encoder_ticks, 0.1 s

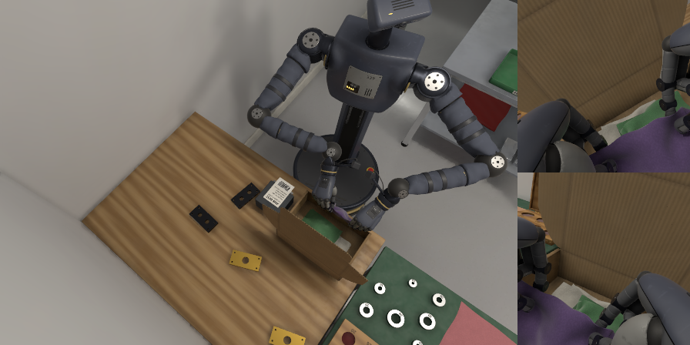R joints 66 18 -92 108 11 -75 112, 529 78 117, 26 40 -88, 97 -12 22, 0, tips 17 38 123, 17 53 124, 7 45 64, -10 43 57, -22 42 51. L joints 59 59 -77 114 37 -40 58, 549 171 117, 15 -26 -95, -94 26 -22, 0, tips 15 -39 123, 17 -54 124, 7 -45 63, -10 -43 56, -22 -42 51. Torso joints 732. Base. Camera 1045 97 1386, -38 -24 -89, -45 89 -5
2797,2256,998,3272,2168,1196,3326,0,17,38,123,17,53,124,7,45,64,-10,43,57,-22,42,51,2717,2725,1169,3346,2474,1592,2712,0,15,-39,123,17,-54,124,7,-45,63,-10,-43,56,-22,-42,51,732,0,0,2048

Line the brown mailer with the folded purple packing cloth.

2792,2260,1003,3228,2167,1242,3313,0,16,43,122,18,49,123,7,45,63,-10,43,57,-21,42,51,2720,2690,1166,3291,2482,1608,2691,0,16,-51,118,19,-42,119,7,-45,63,-10,-43,56,-21,-42,51,732,0,0,2048
